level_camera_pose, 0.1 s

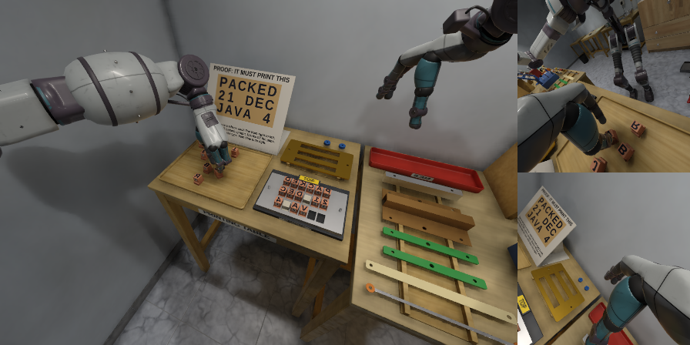R 343 237 459, 0 100 0, -5 0 100, 119, tips 21 -14 152, 30 130 154, 6 130 154. L -130 428 453, 0 100 0, -60 0 80, 12, tips 21 -35 153, 23 -80 155, 9 -54 93. Base. Head -3 46. Camera 490, 0 72 70, 100 0 0
R586559365500600500495500600119t500500500i500500500m500500500 L467607363500600500440500580012t500500500i500500500m500500500 B500500500 E500500

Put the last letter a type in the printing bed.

L467608364500600500440500580012
